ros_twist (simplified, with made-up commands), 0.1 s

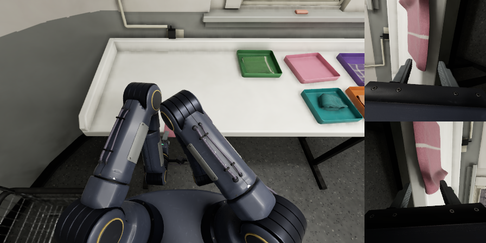R 441 -59 14, 92 10 -38, 38 0 93, 59. L 442 76 4, 92 -11 -37, -37 1 -93, 53. Base. Head 0 56. Camera 44 0 749, 56 0 -83, 0 -100 0

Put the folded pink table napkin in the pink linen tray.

right_twist: {linear: {x: 0.035, y: 0.007, z: -0.010}, angular: {x: 0.00, y: -0.09, z: -0.01}}
right_gripper: {position: 0.054}
left_twist: {linear: {x: 0.030, y: 0.003, z: -0.004}, angular: {x: 0.00, y: 0.00, z: 0.00}}
left_gripper: {position: 0.048}
cmd_vel: {linear: {x: 0.000, y: 0.000}, angular: {z: 0.00}}
head: {pan: 0.00, tilt: 0.00}
